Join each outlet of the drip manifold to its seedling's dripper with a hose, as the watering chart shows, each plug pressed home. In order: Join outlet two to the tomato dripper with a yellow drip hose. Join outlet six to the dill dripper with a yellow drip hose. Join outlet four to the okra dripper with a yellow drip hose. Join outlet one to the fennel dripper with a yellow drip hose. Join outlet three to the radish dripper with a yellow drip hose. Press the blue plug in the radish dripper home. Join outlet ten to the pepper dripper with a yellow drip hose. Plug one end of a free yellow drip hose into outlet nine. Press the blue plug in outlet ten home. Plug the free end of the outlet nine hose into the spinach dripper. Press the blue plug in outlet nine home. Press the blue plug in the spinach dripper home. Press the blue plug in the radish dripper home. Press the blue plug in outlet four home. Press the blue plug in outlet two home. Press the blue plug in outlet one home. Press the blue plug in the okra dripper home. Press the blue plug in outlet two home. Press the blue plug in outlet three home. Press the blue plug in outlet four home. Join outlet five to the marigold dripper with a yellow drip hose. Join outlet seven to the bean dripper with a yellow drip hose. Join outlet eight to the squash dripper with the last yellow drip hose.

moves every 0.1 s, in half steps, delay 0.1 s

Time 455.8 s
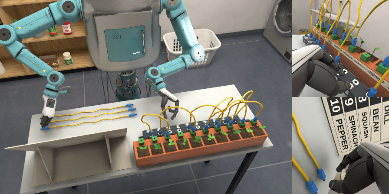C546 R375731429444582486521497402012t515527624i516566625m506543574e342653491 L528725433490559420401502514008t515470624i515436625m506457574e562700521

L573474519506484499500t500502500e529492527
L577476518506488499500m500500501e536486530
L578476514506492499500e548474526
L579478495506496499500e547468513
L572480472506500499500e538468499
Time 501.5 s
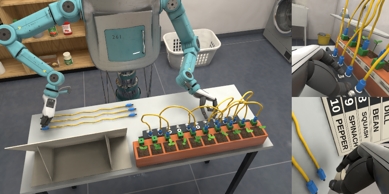C546 R375731429444582486521497402012t515527624i516566625m506543574e342653491 L571732435505557418400502495011t516472624i515434626m507457573e560705544

L478502472
L489502474
L499500476
L503502481
L504502487
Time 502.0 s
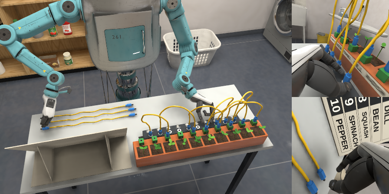C546 R375731429444582486521497402012t515527624i516566625m506543574e342653491 L569732429505557418400502495011t516472624i515434626m507456574e557706538

L501502494
hold
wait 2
Lt499495500i500506500
L498500500
Lt500495500i501506500
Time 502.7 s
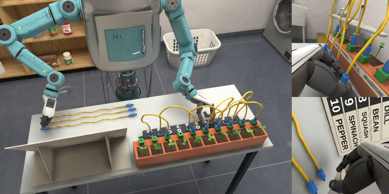C546 R375731429444582486521497402012t515527624i516566625m506543574e342653491 L569732428505557418400502495008t515470625i515437626m507456574e557706537

Lt500495500i500502500
Lt500495500i500501499
Lt500497500
Lt502487495i503518494m500500499
Lt503474488i506532487m500500497
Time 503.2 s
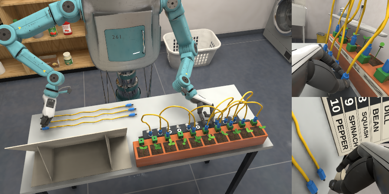C546 R375731429444582486521497402012t515527624i516566625m506543574e342653491 L569732428505557418400502495002t515464625i515438626m507456574e557706537

Lt505464480i508540478
Lm500500497
Lm500500497
L498504498i508538478m500500497
L498510500m500500497
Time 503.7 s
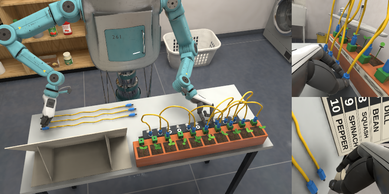C546 R375731429444582486521497402012t515527624i516566625m506543574e342653491 L569732428505557418400502495000t515463624i516441626m507456569e557706537

L498518502
L498522502m500500497
L498522502
Lm500500497
hold
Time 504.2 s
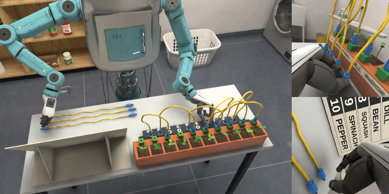C546 R374731429445582486521497402012t515527624i516566625m506543574e342653491 L569733429506556417400503495000t517463624i516441626m507456565e556707538

Lm500499498
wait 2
Le515492493
L496518499e540480486
Le551472478
Le550468476
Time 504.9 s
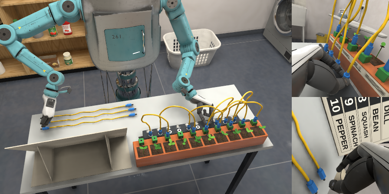C546 R375731429444582486521497402012t515527624i516566625m506543574e342653491 L569733429506556417400503495000t517462623i516440626m507455563e563703535

Le548466473
Le543464471
Lt503466482m500500499e539464470
Le535464469
Le531464468
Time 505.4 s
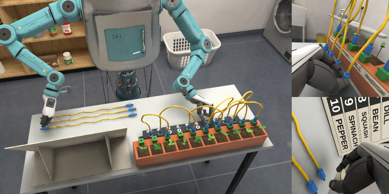C546 R375731429444582486521497402012t515527624i516566625m506543574e342653491 L569733429506556417400503495000t517462623i516440626m507455563e575693528

Lt502470485i507536481e526464467
L498510498t501485495i503517494e520470474
L498502500t500501500i500499500e514480485
L498500498e507490493
L498500498t500501500i499499500
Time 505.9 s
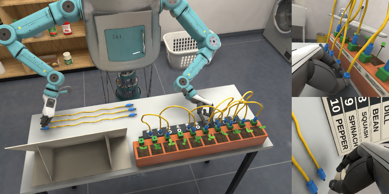C546 R375731429444582486521497402012t515527624i516566625m506543574e342653491 L569733429505557418400502495002t516464624i517438626m507455563e580686522

L499498506t500502500i499499500
L501498516t500504500i499498499
L502494524t500507500i500496499m500501505
L502488532t499506500i500497499m500501504
L493484536500504500500i500499500m499501508
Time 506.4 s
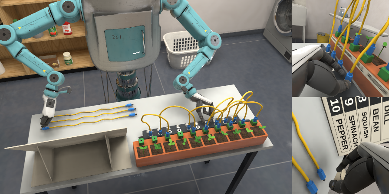C546 R375731429444582486521497402012t515527624i516566625m506543574e342653491 L569731434505557418400502495010t516470624i516434625m507456566e582685526

L482480534500510500500t499502501m499500505
L471474532502516500500
L460466526500522500500m500500502e524476518
L444470517500522500500m500500502e511486504
L430476505500518500500m500500502e494506491
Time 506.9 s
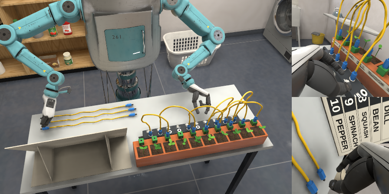C546 R375731429444582486521497402012t515527624i516566625m506543574e342653491 L559724442493557418401502510012t515472625i516434626m506457572e587681531

L415482494500516500500m500500502e478522478
L406486487500514502500m500500502e465532466
L404490486500512502500e456536461
L406494487500512500500e452534462
L406494489500516498500e455530464
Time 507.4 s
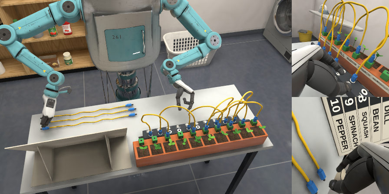C546 R375731429444582486521497402012t515527624i516566625m506543574e342653491 L534720439482558420403501523012t515472625i516434626m506457574e578689523

L407496491502518498500e457524465
L417496493507520495500e463516466
L430498495514522485500e469506465
L444500496518522478500e475500464
L457498496520520476500e477496462
